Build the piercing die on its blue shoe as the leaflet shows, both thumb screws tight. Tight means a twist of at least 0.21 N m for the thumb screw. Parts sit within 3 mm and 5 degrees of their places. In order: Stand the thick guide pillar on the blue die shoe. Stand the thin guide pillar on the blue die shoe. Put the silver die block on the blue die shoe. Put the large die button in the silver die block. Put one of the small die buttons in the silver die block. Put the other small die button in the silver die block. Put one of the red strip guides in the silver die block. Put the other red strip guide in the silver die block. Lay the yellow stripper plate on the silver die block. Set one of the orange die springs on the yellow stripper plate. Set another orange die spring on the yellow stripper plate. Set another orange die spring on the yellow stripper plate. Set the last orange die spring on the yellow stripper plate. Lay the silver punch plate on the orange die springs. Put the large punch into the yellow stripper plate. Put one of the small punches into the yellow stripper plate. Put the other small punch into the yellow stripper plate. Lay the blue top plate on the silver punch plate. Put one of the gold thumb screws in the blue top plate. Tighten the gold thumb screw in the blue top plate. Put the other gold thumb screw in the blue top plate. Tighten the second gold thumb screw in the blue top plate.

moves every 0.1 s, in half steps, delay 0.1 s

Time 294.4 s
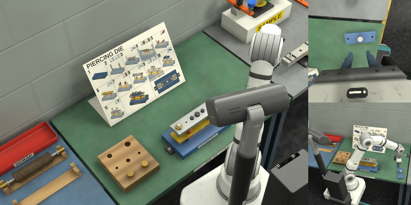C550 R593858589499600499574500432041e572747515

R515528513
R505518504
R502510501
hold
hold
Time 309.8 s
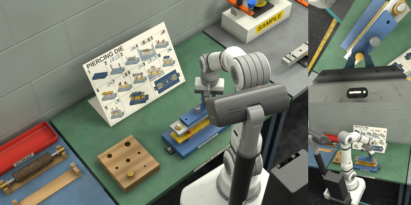C550 R531851546499600499401500511026e552733477

R500502500500582500500
R498502499500604500500
R498502499500616500500
R498502499500620500500
R498502499500620500500
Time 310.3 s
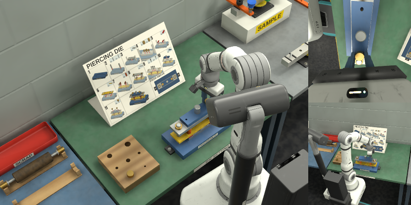C550 R531851546500600499435500576026e552733477

R498502499500620500500
R498502499500618500500
R498502499499618502500
R498502499499620502500
R498502499500620500500
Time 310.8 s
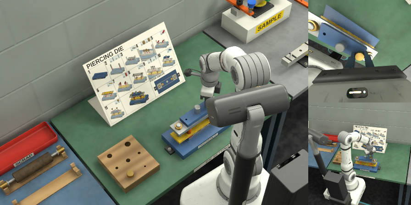C550 R531851546500600499536501593026e552733477

R498502499500620500500
R498502499499620502500
R500502500499620502500
R500502500500618500500
R500502500500618500500
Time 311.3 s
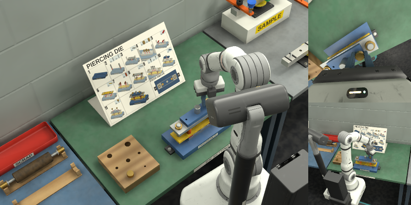C550 R531851546500600499600500501026e552733478

R500502500500620500500
R500502500500620500500
R500502500502620501500
R500502500502620501500
R500502500500620500500
